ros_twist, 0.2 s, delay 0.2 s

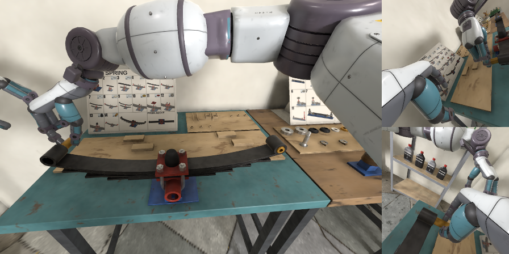R 625 313 151, -9 5 -99, 1 100 5, 5, tips 21 40 153, 24 75 155, 9 56 78. L 711 493 185, 17 -20 -97, -63 73 -26, 57, tips 21 -19 153, 30 -97 155, 6 -96 155. Base. Head -4 31. Camera 271 -6 391, 85 -6 -52, -7 -100 0

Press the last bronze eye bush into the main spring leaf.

right_twist: {linear: {x: 0.004, y: -0.001, z: 0.000}, angular: {x: 0.00, y: 0.00, z: 0.00}}
right_gripper: {position: 0.000}
right_thumb: {thumb_x: 0.000, thumb_y: 0.000, thumb_z: 0.000}
right_index: {index_x: 0.000, index_y: 0.000, index_z: 0.000}
right_middle: {middle_x: 0.000, middle_y: 0.000, middle_z: 0.000}
left_twist: {linear: {x: 0.000, y: 0.000, z: 0.000}, angular: {x: 0.00, y: 0.00, z: 0.00}}
left_gripper: {position: 0.057}
left_thumb: {thumb_x: 0.000, thumb_y: 0.000, thumb_z: 0.000}
left_index: {index_x: 0.000, index_y: 0.000, index_z: 0.000}
left_middle: {middle_x: 0.000, middle_y: 0.000, middle_z: 0.000}
cmd_vel: {linear: {x: 0.000, y: 0.000}, angular: {z: 0.00}}
head: {pan: 0.00, tilt: 0.00}
